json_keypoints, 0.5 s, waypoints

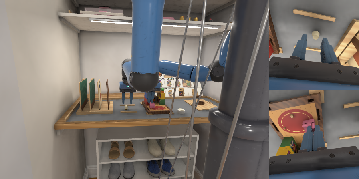R 422 96 71, 14 1 -99, 0 100 1, 6. L 442 236 65, 18 1 -98, 1 100 1, 36. Base. Camera -384 322 328, 96 -15 -22, -15 -99 2
{"right": {"points": [404.8, 95.0, 189.5, 421.9, 82.7, 70.7, 422.0, 108.8, 70.8]}, "left": {"points": [420.8, 235.0, 183.0, 442.4, 263.7, 65.2, 442.1, 208.2, 64.7]}, "base": [0.0, 0.0, 0.000]}

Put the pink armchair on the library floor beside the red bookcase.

{"right": {"points": [404.5, 95.2, 187.5, 421.4, 82.8, 68.6, 421.8, 108.7, 68.8]}, "left": {"points": [421.2, 235.1, 182.8, 442.7, 263.5, 64.9, 442.2, 207.9, 64.5]}, "base": [0.7, -0.1, 0.000]}
